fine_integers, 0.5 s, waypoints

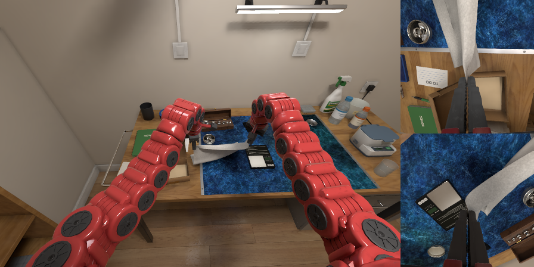R 725 -261 920, 21 -3 -98, 61 78 11, 2. L 710 3 914, 23 -1 -97, -97 -9 -22, 2. Camera 168 -4 1506, 73 -3 -69, -4 -100 0
72489,-26117,92029,9658,27671,665,198,70995,349,91353,-21965,20193,-2609,226

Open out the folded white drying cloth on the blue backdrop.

79645,-25429,100648,10078,25638,1310,438,79563,1025,99709,-20153,19956,-5305,0
